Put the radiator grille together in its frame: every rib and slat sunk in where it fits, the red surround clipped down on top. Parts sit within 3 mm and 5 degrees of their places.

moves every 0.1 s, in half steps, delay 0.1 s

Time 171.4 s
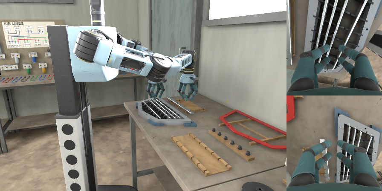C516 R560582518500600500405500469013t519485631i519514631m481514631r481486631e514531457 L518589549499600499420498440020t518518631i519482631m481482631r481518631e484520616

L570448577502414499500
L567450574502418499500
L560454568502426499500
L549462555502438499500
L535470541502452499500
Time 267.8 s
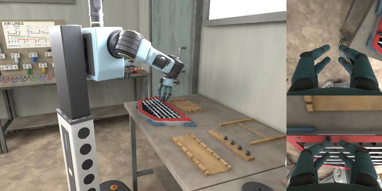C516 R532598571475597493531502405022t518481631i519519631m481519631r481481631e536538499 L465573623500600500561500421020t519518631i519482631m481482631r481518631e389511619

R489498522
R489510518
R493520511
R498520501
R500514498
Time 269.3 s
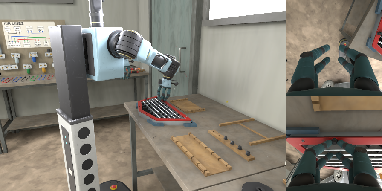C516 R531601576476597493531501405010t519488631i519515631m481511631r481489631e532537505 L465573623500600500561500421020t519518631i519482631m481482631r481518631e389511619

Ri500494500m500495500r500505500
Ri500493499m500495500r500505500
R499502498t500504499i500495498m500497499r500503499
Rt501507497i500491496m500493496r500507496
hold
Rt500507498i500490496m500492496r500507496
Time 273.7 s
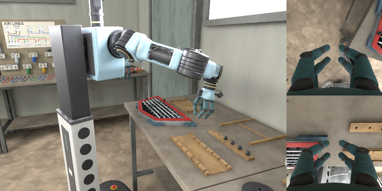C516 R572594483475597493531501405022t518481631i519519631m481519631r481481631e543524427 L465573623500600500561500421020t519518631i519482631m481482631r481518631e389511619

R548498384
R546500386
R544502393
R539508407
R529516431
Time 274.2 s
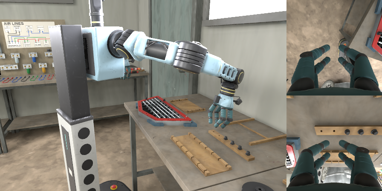C516 R583595457475597493531501405022t518481631i519519631m481519631r481481631e538517418 L465573623500600500561500421020t519518631i519482631m481482631r481518631e389511619

R517522457
R507518479
hold
hold
hold
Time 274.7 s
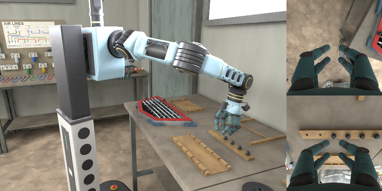C516 R586598450475597493531501405022t518481631i519519631m481519631r481481631e538517418 L465573623500600500561500421020t519518631i519482631m481482631r481518631e389511619

R496498499498500500500
hold
R498508500
R498524501
R496536501
R496538501
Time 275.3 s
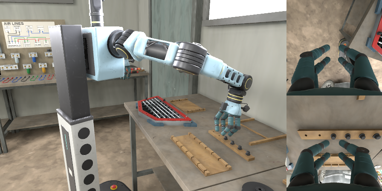C516 R586600449475597492531500405022t518481631i519519631m481519631r481481631e538518418 L465573623500600500561500421020t519518631i519482631m481482631r481518631e389511619

R496528499
hold
hold
hold
hold
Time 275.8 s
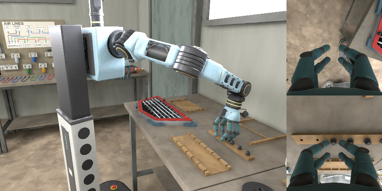C516 R586605449475597492531500405022t518481631i519519631m481519631r481481631e539520420 L465573623500600500561500421020t519518631i519482631m481482631r481518631e389511619

hold
R500500502
R497498503
R497498503
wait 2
Rt500505500i500495500m500495500r500504500
hold
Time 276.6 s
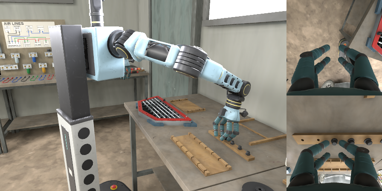C516 R586605450475597492531500405022t518481631i519519631m481519631r481481631e539520420 L465573623500600500561500421020t519518631i519482631m481482631r481518631e389511619

Rt500506500i500495500m500495500r500504500
Rt500506500i500495500m500495500r500504500
Rt500506500i500495500m500495500r500504500
Rt500501500i500499500m500495500r500504500
Ri500500499m500495500r500504500
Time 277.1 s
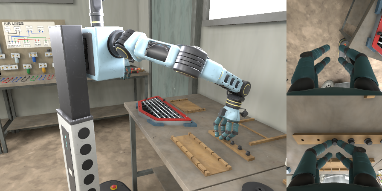C516 R586605450475597492531500405009t518489632i519514632m481511631r481488631e539520420 L465573623500600500561500421020t519518631i519482631m481482631r481518631e389511619

Rm500495500r500504500
Rm500495500r500504500
Rr500504500
Rr500505500
Rt500506498i500493498m500494497r500506497
Rt500510496i500487495m500488493r500511494
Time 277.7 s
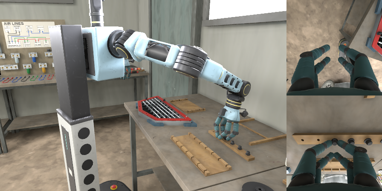C516 R586605450475597492531500405011t518488632i519515631m481506631r481492631e539520420 L465573623500600500561500421020t519518631i519482631m481482631r481518631e389511619

Rt500507497i500491497m500491495r500507496
R498496500
R498478500i500491496m500492496r500508496
R498458500i500490496m500491496
R493438504
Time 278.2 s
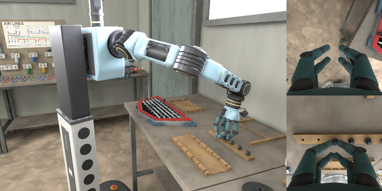C516 R586604450475597492531500405008t518490631i519514631m481505630r481493631e539520419 L465573623500600500561500421020t519518631i519482631m481482631r481518631e389511619

R483430512t500507497i500489495m500490495r500510495
R460446540t500508497i500487495m500488494r500512495
R435470567t500509496i500485494m500486493r500513494
R418488583t500511495i500483492m500484491r500515492
R412496590t500512495i500482492m500483490r500517491
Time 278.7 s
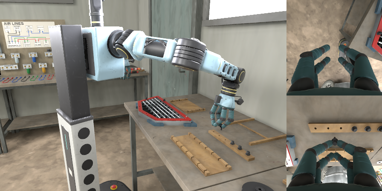C516 R580593456476597492531500405007t518490631i519513631m481505630r481493630e537514416 L465573623500600500561500421020t519518631i519482631m481482631r481518631e389511619

R410498591i500481491m500482490
R410500591
R410500591
R410500591
R410498591
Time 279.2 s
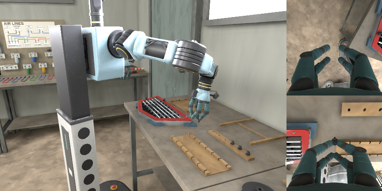C516 R560592477476597491531499405006t518490631i519513630m481504630r481493630e538517417 L465573623500600500561500421020t519518631i519482631m481482631r481518631e389511619

R412498590e524540545
R412498590t500510496i500483493m500484492r500515492
R412500590t500509496i500485494m500486493r500513493
R411500590t500510495i500483492m500484491r500515492
R411498590t500506498i500489496m500490495r500510496
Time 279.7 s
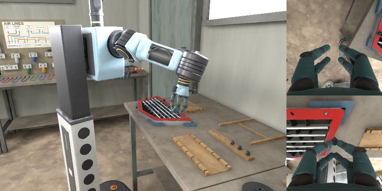C516 R540592498476597491531499405007t518490631i519513631m481504630r481493630e543527428 L465573623500600500561500421020t519518631i519482631m481482631r481518631e389511619

R412498590t500504499i500492497m500493497r500507497
R412498590
R413500588t500505498
R413498588t500506497i500491496m500491495r500508496
R412498590
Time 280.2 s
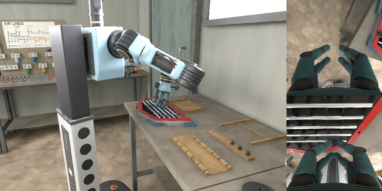C516 R520592519476597491531499405008t518489631i519513631m481505631r481493631e546539448 L465573623500600500561500421020t519518631i519482631m481482631r481518631e389511619

R413498588t500507497i500489496m500489495r500510495
R413498588t500508497i500487495m500488494r500512494
R413500586t500510496i500485494m500486493r500514493
R419500581t500511496i500483493m500484492r500516492
R427502573t500512495i500481491m500482490r500517491
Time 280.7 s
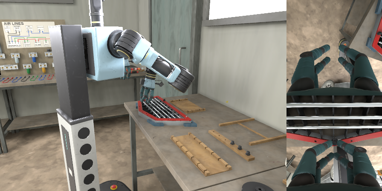C516 R500592540476597491531499405007t518490631i519513630m481504630r481493630e541548474 L465573623500600500561500421020t519518631i519482631m481482631r481518631e389511619

R449514549m500483490
R471524528
R489522510
hold
Rt500509496i500484493m500486492r500515493
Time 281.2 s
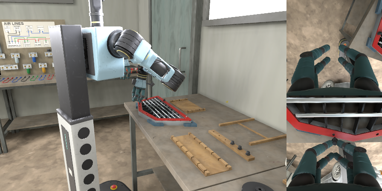C516 R489595551476597491531499405006t518490631i519513630m481504630r481493630e535550487 L465573623500600500561500421020t519518631i519482631m481482631r481518631e389511619

Rt500506498i500490496m500491496r500509496
Rt500504498i500492497m500493497r500507497
hold
Rt500505498
R501500494
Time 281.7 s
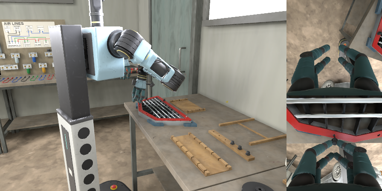C516 R489596551476597492531500405007t518489631i519513630m481504631r481493630e535550486 L465573623500600500561500421020t519518631i519482631m481482631r481518631e389511619

hold
hold
hold
R500504500502500500500
R501510502
R500514502
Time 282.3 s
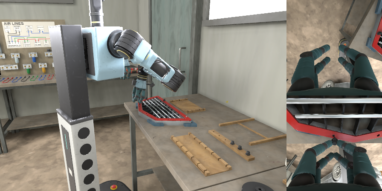C516 R489596551475597492531500405007t518489631i519513630m481504631r481493630e535550486 L465573623500600500561500421020t519518631i519482631m481482631r481518631e389511619

R498512500
R497508497
R497506495
R497504495
hold
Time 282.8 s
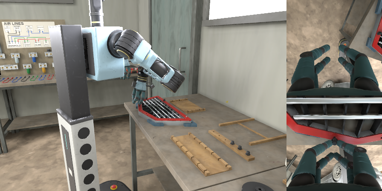C516 R489599551475597492531501405007t518489631i519513630m481504631r481493630e535551486 L465573623500600500561500421020t519518631i519482631m481482631r481518631e389511619

hold
hold
R500508498
R502514499
R500514498
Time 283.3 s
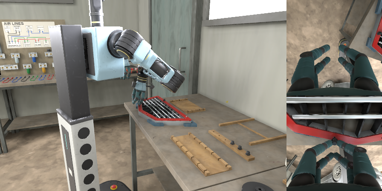C516 R489599551475597493531501405007t518489631i519513630m481504631r481493630e534551486 L465573623500600500561500421020t519518631i519482631m481482631r481518631e389511619

R500506498
hold
hold
Rt500504499i500494498m500494498r500506498
Rt500501499i500498499m500498499r500502499
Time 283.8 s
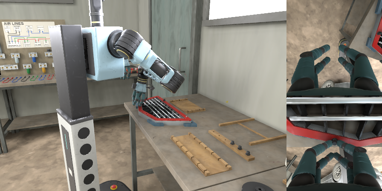C516 R489601551475597493531501405008t518489631i519513630m481504631r481493630e534551486 L465573623500600500561500421020t519518631i519482631m481482631r481518631e389511619

Rt500499500i500501500m500501500r500499500
Rt500497500i500503500m500503500r500497500
Rt500495500i500505500m500505500r500495500
Rt500492500i500508500m500512500r500491500
Rt500495500i500505500m500511500r500492500
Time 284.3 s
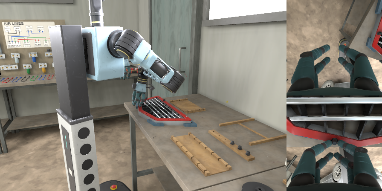C516 R489601551475597493531501405014t518486631i519516631m481507631r481490631e534551485 L465573623500600500561500421020t519518631i519482631m481482631r481518631e389511619

Ri500501500r500494500
R499496496i500498500m500504500
R501484496
R502472492
R507476479
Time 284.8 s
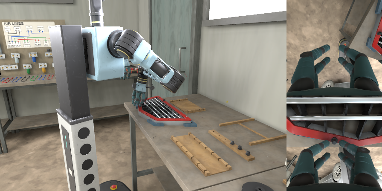C516 R489600551475597493531501405022t518481631i519519631m481518631r481481631e534551485 L465573623500600500561500421020t519518631i519482631m481482631r481518631e389511619

R511488470
R511504472
R506512483
R502512492
R500506498
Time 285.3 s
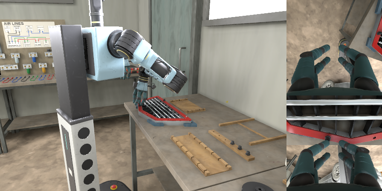C516 R491598547475597493531501405022t518481631i519519631m481519631r481481631e537550481 L465573623500600500561500421020t519518631i519482631m481482631r481518631e389511619

R497498503
R495492511
R491496519
R490504522
R490516514
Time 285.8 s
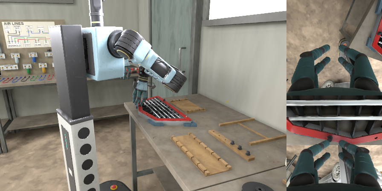C516 R491598549475597493531501405021t518481631i519519631m481519631r481481631e536550484 L465573623500600500561500421020t519518631i519482631m481482631r481518631e389511619

R495522505
R498518500
hold
hold
hold
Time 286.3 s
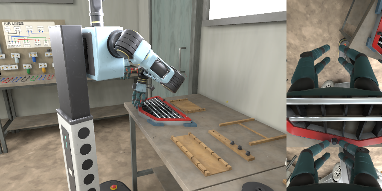C516 R489601551475597492531501405021t518481631i519519631m481519631r481481631e534551485 L465573623500600500561500421020t519518631i519482631m481482631r481518631e389511619

Rt500505500i500496501m500495500r500505500
hold
Rt500505500i500496500m500495500
Rt500505500i500494500m500495500r500505500
R500502498t500505500i500494500m500495500r500505500
Rt501500500i500494500m500495500r500505500
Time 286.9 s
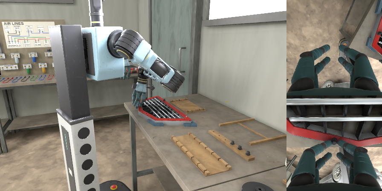C516 R489601551476597493531501405013t518487631i519516631m481513631r481486631e534551485 L465573623500600500561500421020t519518631i519482631m481482631r481518631e389511619

Rt500499500i500499500m500495500r500505500
Rm500495500r500505500
Rm500495500r500505500
Rt500504499i500495499m500497499r500502499
Rt500507497i500490496m500493496r500507496
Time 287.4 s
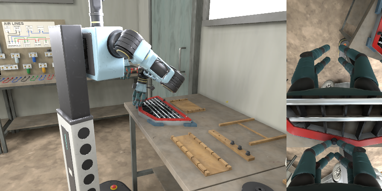C516 R489601551476597493531501405011t518487632i519513631m481507631r481493631e534551485 L465573623500600500561500421020t519518631i519482631m481482631r481518631e389511619

hold
Ri500490496m500492496r500507496
R500498498t500506498i500490497r500507497
R500496498m500493497
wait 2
Rt500505499i500492497m500495498r500505498
Rt500502499i500497499m500498499r500502499
Rt500499500i500501500m500501500r500499500
Rt500497500i500503500m500503500r500497500
Rt500495500i500505500m500505500r500495500
Rt500492499i500507499m500511500r500490500
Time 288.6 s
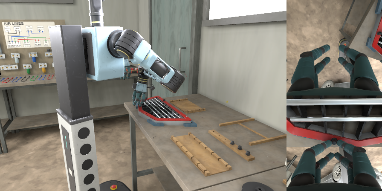C516 R490601551475597493531501405011t518486631i519514632m481507631r481492631e535551485 L465573623500600500561500421020t519518631i519482631m481482631r481518631e389511619

Rt500496499i500504499
Rt500499500r500493500
R499496496m500504500
R504476493m500502500
R512456482
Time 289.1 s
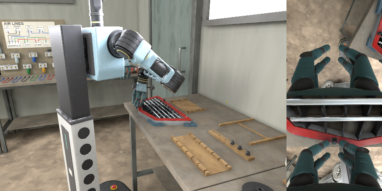C516 R490601551475597493531501405022t518481631i519519631m481518631r481482631e535551485 L465573623500600500561500421020t519518631i519482631m481482631r481518631e389511619

R537458456
R563474427
R583490405
R586498397
R589500396
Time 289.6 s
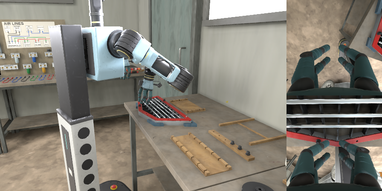C516 R502594538475597494531502405022t518481631i519519631m481519631r481481631e542547473 L465573623500600500561500421020t519518631i519482631m481482631r481518631e389511619

R588500398
R589500396
R589502396
R589502396
R588502398
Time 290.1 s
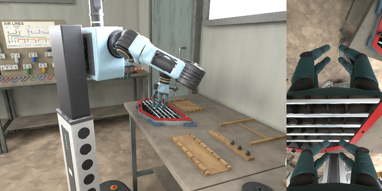C516 R522594515475597493531502405022t518481631i519519631m481519631r481481631e546538445 L465573623500600500561500421020t519518631i519482631m481482631r481518631e389511619

R588500398
R588500398
R588500400
R588498400
R586498399
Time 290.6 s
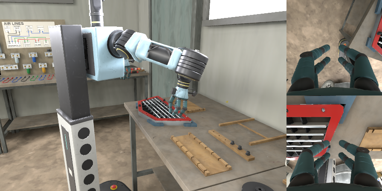C516 R543594492475597493531501405022t518481631i519519631m481519631r481481631e541524424 L465573623500600500561500421020t519518631i519482631m481482631r481518631e389511619

R586500399
R588500400
R588500398
R586500397
R586498399
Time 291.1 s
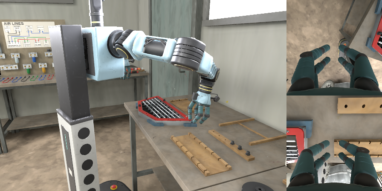C516 R563594469475596493531502405022t518481631i519519631m481519631r481481631e536514415 L465573623500600500561500421020t519518631i519482631m481482631r481518631e389511619

R586498399
R585500401
R580502406
R573506417
R554516437
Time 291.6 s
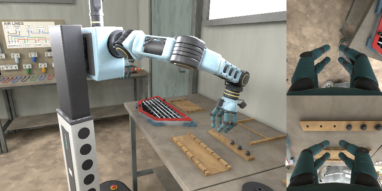C516 R581594449474596493531502405022t518481631i519519631m481519631r481481631e535513414 L465573623500600500561500421020t519518631i519482631m481482631r481518631e389511619

R534526461497498497500
R515522481
hold
hold
hold
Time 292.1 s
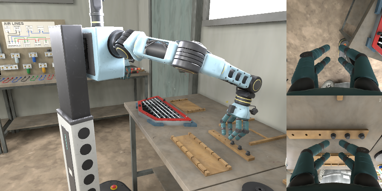C516 R590598439475597492532500405022t518481631i519519631m481519631r481481631e537516417 L466573623500600500561500421020t519518631i519482631m481482631r481518631e389511619

hold
R498498500
hold
R498498501
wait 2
R496498501
hold
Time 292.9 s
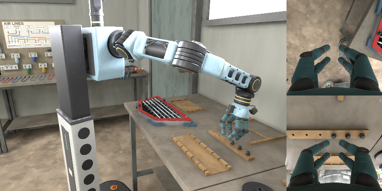C516 R589598440476597492532500405022t518481631i519519631m481519631r481481631e537516417 L465573623500600500561500421020t519518631i519482631m481482631r481518631e389511619

R498498500
hold
R498508500
R496524499500502500500
R496534501
R498536501
R498528500
